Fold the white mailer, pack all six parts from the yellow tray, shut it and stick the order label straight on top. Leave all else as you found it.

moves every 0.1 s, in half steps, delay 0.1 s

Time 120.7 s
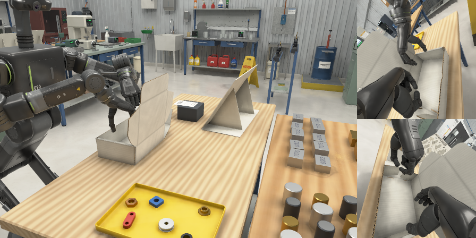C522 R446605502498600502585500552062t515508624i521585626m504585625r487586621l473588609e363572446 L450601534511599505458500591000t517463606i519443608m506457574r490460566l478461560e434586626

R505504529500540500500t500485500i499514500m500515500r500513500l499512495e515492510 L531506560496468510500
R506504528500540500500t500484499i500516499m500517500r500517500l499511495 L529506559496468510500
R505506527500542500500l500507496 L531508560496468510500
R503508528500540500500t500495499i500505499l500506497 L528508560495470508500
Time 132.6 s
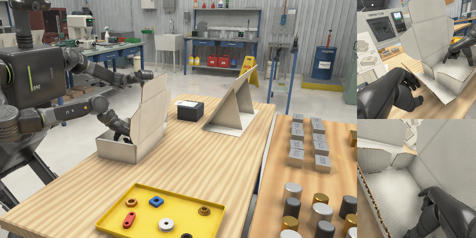C522 R450632509500600503599499516074t515486622i515606623m506543575r490540566l479539560e366583451 L466615564485590458426518565025t515473624i521433626m504433626r488433622l472430609e411600661

Rt509519505 L505488484490530486500
Ri500488503 L503488483490532486500
Rt509520505i500487503 L503486483490530486500t500503500i500498500m500498500r500497500l500497500
Ri500486503 L503490481491530487500t500508500i500491499m500492499r500492500l500492500
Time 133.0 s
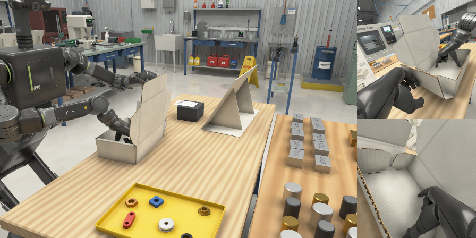C522 R451632509501600503599499516073t515485622i515605624m506543575r490540566l479539560e366583451 L466613562485588455440528575030t515475624i521431626m504431626r488430622l472428609e412601659

Rt509521505 L503492481491528485500i500490499
L503494481491530485500i500491499m500495500
L505494482491528485500i500494500
Rt508522505 L506494480492530486500
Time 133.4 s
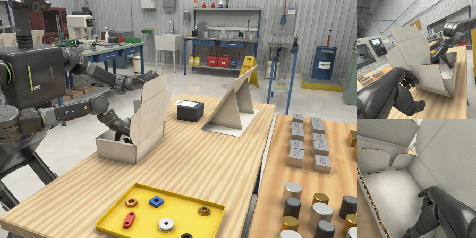C522 R451632509501600503599498516073t515485622i515605624m506543575r490540566l479539560e366583451 L466611559484587453462539584046t515483624i521422625m504423625r488423622l472421609e415604652

L504494479492528486500t500503500i500495500m500497500r500497500l501497500
Rt508523505 L503496476494528484500t500506500i500493500m500495500r500495500l501495500
L504498474495526485500t500505500i500493500r500495500l500495500
L505498470496526483500
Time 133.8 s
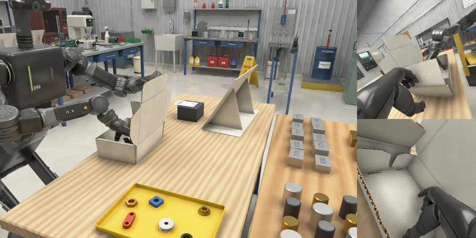C522 R451632509501600503599499516073t515486622i515605624m506543575r490540566l479539560e366583451 L466610556484586451483546587054t515487624i521416625m504419625r488419622l473417609e419604644

Rt508523505 L505498470498526485500i500497501m500499500
R497534498t508524505 L503498469498526485500i500499501
L502498471498526485500
L501500468500524486500i500501500
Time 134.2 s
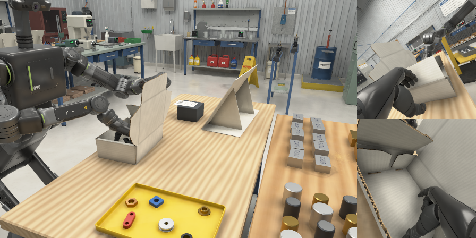C522 R451632509501600503599499516073t515486622i515605624m506543575r490540566l479539560e366583451 L467610551485586452502549587058t515489624i521414626m504418625r487417622l472415609e422603638

L500504462504524486500i500501500
Rt508525505 L498504458507522485500i500501500
L496504457510520485500t500497500i500501500m500502500r500503500l500503500
Rt508524505 L492510452517512487500m500501500e520476465
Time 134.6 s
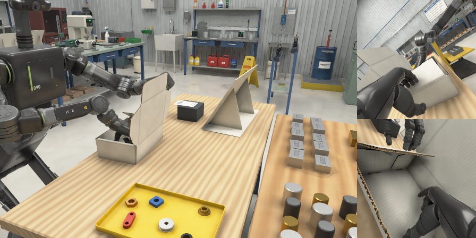C522 R451632509501600503599499516073t515486622i515605624m506543575r490540566l479539560e366583451 L467610544486589456523546586056t515489624i521417626m504419625r487417622l472415609e428600627

L489514450526506488500t501490499i500505499m500501500r500503500l500503500
L490514460527500491500t501481497i500511499m500503500
Rt508523505 L494512472523500493500t502476495i500514498m500506499
L497512482519500493500t500506501i500499501m500500501
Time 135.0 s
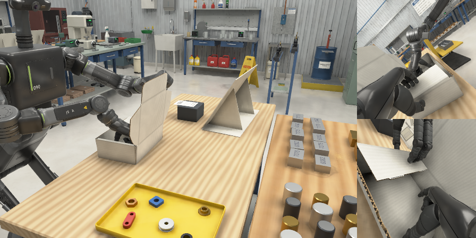C522 R451632509501600503599499516073t515486622i515605624m506543575r490540566l479539560e366583451 L465613537492595471529530591041t515479623i521424625m504422624r488420622l472419609e431595622

Rt508522505 L496512481519500493500t500507502i500497501m500500501r500502500l500502500
L496516481520500494500t499508501
Rt508522505 L500516488521500492500t499503501
L502516494523500491500t500499500
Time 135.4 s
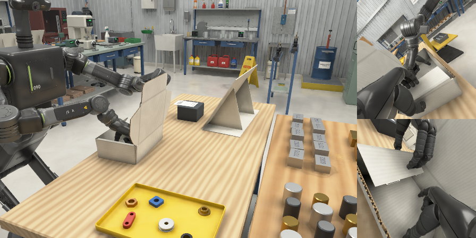C522 R451632509501600503599499516073t515486622i515605624m506543575r490540566l479539560e366583451 L464615535496599485530516594050t515488625i521423626m504423625r488422622l472420609e433592618

Rt507521505 L502514497524500492500t500492499i500504499m500501500r500505500l500504500
L502520497527500491500t501490499r500506500l500506500
L503526499527500491500
L504532505519500493500i500502500m500502500r500503500
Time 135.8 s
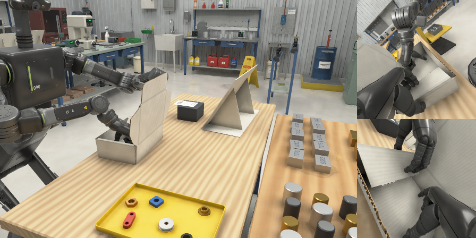C522 R451632509501600503599499516073t515486622i515604624m506543575r490540566l479539560e366583451 L464618536503600501531498595045t515485624i521426625m504424625r488427622l472425609e434589615

L505532508508500498500t500492499i500502500m500503500r500502500l500502500
L507530511499498502500t500492499i500504500m500504500r500502500
L508524514494498506500t500492499i500505500r500502500l500503500
L508516514492500505500t500492499i500506500m500503500r500503500l501503500
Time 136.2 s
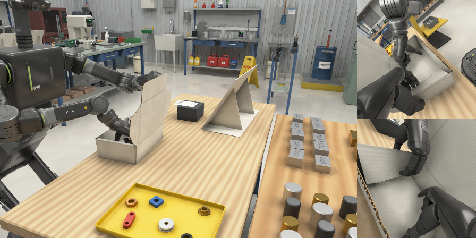C522 R451632509501600503599499516073t515486622i515604624m506543575r490540566l479539560e366583451 L465623537504600506530493595035t515478624i521429625m504427625r488430622l472427609e433591616

L507512511493500503500t500492499i500507499m500504500l501504500
L507512511494500501500i500508498m500504499r500503499
L507512511t500493499i500509498m500505499r500503499l500503500
Rt506521505 Lt501493499i500509498m500505499r500503499
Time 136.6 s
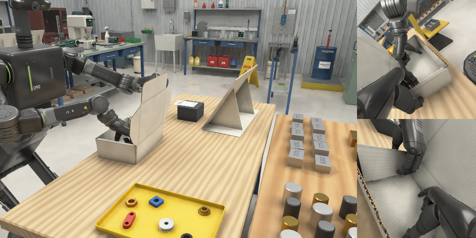C522 R451632509501600503599499516073t515486622i516605624m506543575r490540566l479539560e366583451 L465625539502600501531498595027t515472623i521431625m504430625r488432621l473432609e432593618

Lt501493498i500510498l500502500
Lt501492498i500510498m500505499r500503499l500502500
Lt501491498i500511498m500506499
Lt501490498i500511498r500503499l500502500
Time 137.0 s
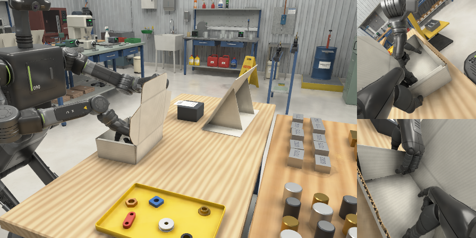C522 R451632509501600503599499516073t515486622i516605624m506543575r490540566l479539560e366583451 L465625539502600501531498595022t515470623i521433625m504432625r487433621l473434610e432593618

Lt501489497i499512497m500506498
Ri499487503 Lt501488497i499513496m500507498l500502500
Lt501487497i499514496r501502500
Lt501486496i500514496m501507498r501503500
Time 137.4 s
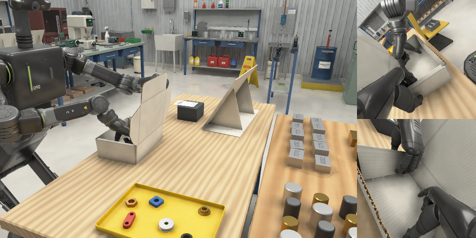C522 R451632509501600503599499516073t515486622i515605624m506543575r490540566l479539560e366583451 L465625539502600501531498595019t515469623i521435625m504434625r487434620l472436609e432593618

Lt501484495i500515495m501508497l500501500
Rt506521505 Lt501483495i500516495m501508497r500503499l500502500
Lt502482495m500508497r500503499
Lt502482494i499517494m500508497r500503499
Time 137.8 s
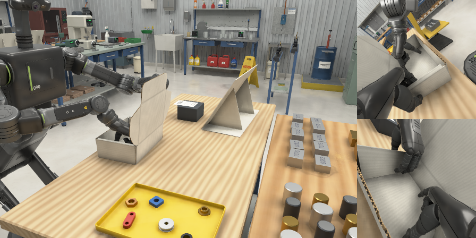C522 R451632509501600503599499516073t515486622i515604624m506543575r490540566l479539560e366583451 L466625540502600502531498595017t515467623i521436625m504435625r488436621l472438610e432593619

Lt502480493i499518494m500509497l500501500
hold
Lt502479492i499519493m500510496r500503499l500501500
Lt502477491i499519492m500510496l500502500
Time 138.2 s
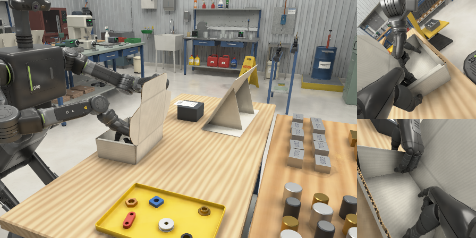C522 R451632509501600503599499516073t515486622i515604624m506543575r490540566l479539560e366583451 L466626540502600502531498595014t515466623i521438625m504437625r488437620l472439610e432593619

hold
Lt503476491i499520492m501511496r500503500l501503499
Rt506521505i500487503
hold
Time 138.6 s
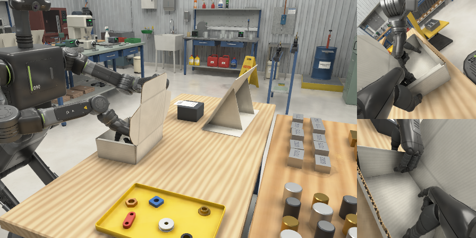C522 R451632509501600503599499516073t515486622i515604624m506543575r490540566l479539560e366583451 L466626540502600502531498595012t515465623i521439625m504438625r488438621l472440609e432593619

Lt503476490r500504499
hold
hold
hold
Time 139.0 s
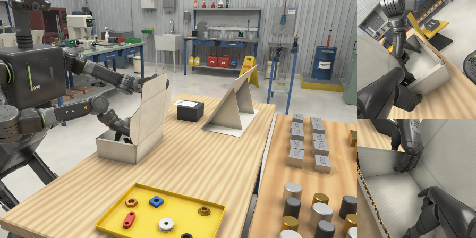C522 R451632509501600503599499516073t515486622i515604624m506543575r490540566l479539560e366583451 L466626540502600502531498595011t515465623i521440625m504439625r488439621l473441609e432593619

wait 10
Ri501487503
Lt503477491i499519492m500509495l499501500
hold
Rt505521505
hold
